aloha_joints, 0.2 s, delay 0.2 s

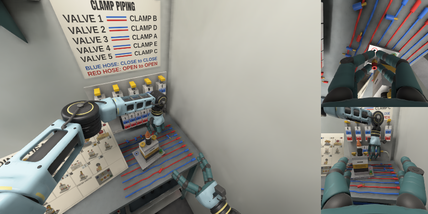R joints -38 37 -22 134 8 10 94, 357 -65 1011, 77 64 7, 64 -77 0, 112, tips 19 -66 131, 19 66 131, -19 66 131, -19 -66 131. L joints 87 16 -100 60 -85 87 -73, 548 112 955, -12 8 -99, -45 -89 -2, 1, tips 19 10 129, 19 -7 128, -19 -12 130, -19 13 130. Torso joints 762. Base. Camera 138 13 1474, 77 12 -62, 16 -99 0
[1.519, 0.276, -1.753, 1.053, -1.489, 1.518, -1.267, 0.01, 0.019, 0.010, 0.129, 0.019, -0.007, 0.128, -0.019, -0.012, 0.130, -0.019, 0.013, 0.130, -0.665, 0.639, -0.384, 2.334, 0.140, 0.173, 1.638, 1.00, 0.019, -0.066, 0.131, 0.019, 0.066, 0.131, -0.019, 0.066, 0.131, -0.019, -0.066, 0.131, 0.762, 0.000, 0.000, 0.000]

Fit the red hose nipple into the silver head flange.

[1.463, 0.269, -1.773, 1.025, -1.516, 1.459, -1.281, 0.00, 0.019, 0.010, 0.129, 0.019, -0.007, 0.128, -0.019, -0.006, 0.128, -0.019, 0.006, 0.128, -0.664, 0.639, -0.384, 2.333, 0.140, 0.174, 1.637, 1.00, 0.019, -0.066, 0.131, 0.019, 0.066, 0.131, -0.019, 0.066, 0.131, -0.019, -0.066, 0.131, 0.762, 0.000, 0.000, 0.000]
